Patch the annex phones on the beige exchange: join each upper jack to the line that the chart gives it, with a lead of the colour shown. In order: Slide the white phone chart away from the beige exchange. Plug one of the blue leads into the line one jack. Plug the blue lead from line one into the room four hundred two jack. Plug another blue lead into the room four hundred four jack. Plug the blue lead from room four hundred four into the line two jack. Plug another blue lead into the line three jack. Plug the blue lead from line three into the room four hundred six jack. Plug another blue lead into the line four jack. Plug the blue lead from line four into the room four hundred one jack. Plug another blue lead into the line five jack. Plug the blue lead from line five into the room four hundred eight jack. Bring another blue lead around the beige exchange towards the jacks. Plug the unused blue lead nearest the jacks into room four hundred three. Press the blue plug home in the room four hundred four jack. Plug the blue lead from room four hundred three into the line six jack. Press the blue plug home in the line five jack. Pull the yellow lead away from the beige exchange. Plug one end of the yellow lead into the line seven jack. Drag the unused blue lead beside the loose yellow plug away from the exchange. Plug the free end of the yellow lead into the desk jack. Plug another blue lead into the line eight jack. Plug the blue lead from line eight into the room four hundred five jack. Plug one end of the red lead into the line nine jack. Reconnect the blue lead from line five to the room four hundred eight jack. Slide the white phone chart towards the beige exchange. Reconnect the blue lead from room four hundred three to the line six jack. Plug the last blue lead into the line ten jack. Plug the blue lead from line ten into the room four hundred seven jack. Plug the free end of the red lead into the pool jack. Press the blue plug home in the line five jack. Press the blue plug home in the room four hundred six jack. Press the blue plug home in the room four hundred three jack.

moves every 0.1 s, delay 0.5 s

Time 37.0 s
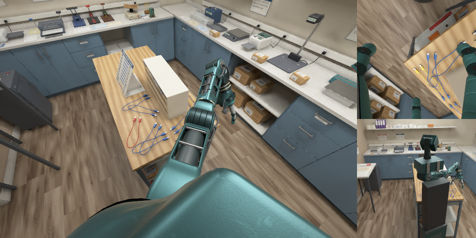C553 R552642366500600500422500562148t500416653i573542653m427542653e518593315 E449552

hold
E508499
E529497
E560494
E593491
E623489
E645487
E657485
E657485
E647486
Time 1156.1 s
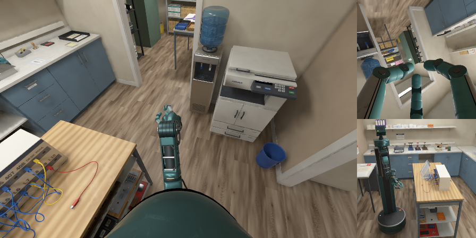C551 R482638373463532587432427498019t500486653i521512652m486508653e498647271 E500550

B500500471
B500500478
R499500500 B500500485
R498500500500499500500 B500500492
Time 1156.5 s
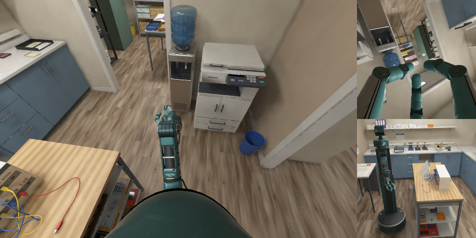C551 R482638373463532587432427498019t500486653i521512652m486508653e498647271 E500550

B503500497
B509500500
B517500501
B526500500
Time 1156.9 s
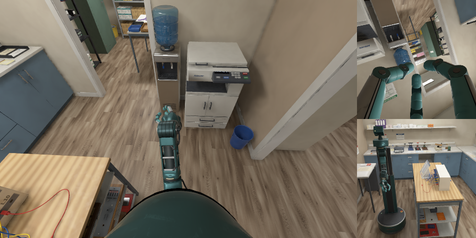C551 R482638373463532587432427498019t500486653i521512652m486508653e498647271 E500550

B535500500
B543500500
B550500500
B557500499
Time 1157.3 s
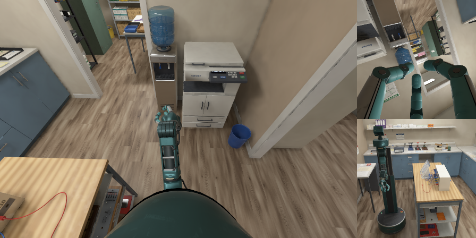C551 R481637373462532587432427497019t500486653i521512652m486508653e498647272 E500550

R500500501 B562500499
B566500499
B570500499
B573500499
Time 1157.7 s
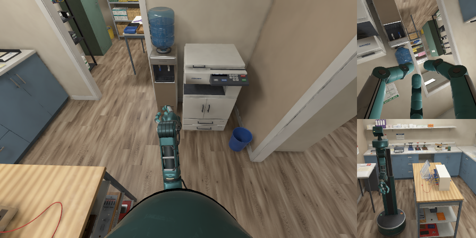C551 R482637373462532587432427497019t500486653i521512652m486508653e498647272 E500550

B574500499
B574500499
B573500499
B571500500
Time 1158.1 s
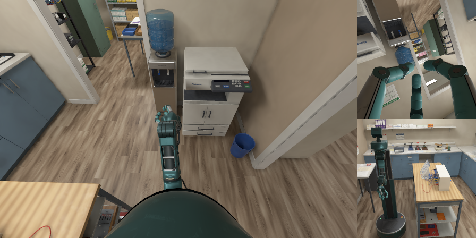C551 R482637373462532587432427497019t500486653i521512652m486508653e498647271 E500550

B567500500
B563500500
B558500499
B552500499
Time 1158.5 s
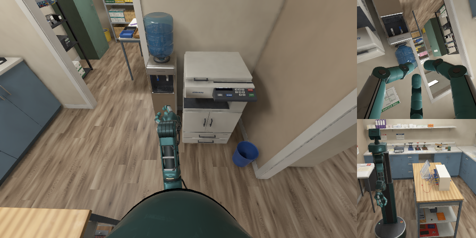C551 R482638373462532587432427497019t500486653i521512652m486508653e498647271 E500550

B544500499
B537500500
B529500500
B520500500
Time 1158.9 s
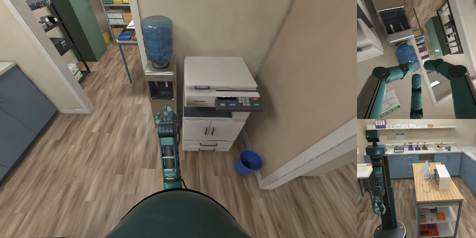C551 R482638372462532587432427498019t500486653i521512652m486508653e498647270 E500550

B510500500
B504500502
B505500506
B510500513
